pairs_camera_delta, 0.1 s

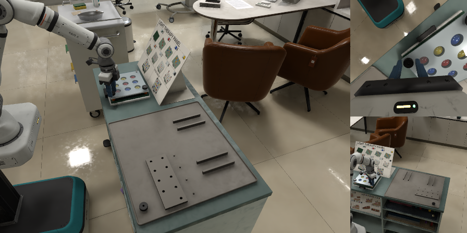R -299 -117 1192, -2 75 66, 21 -64 74, 36. Base. Camera 781, 1 -75 -66

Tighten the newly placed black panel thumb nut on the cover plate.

position x=+0 y=+0 z=+0 rotation rx=+0.0 ry=+0.4 rz=+0.3 grip=-36
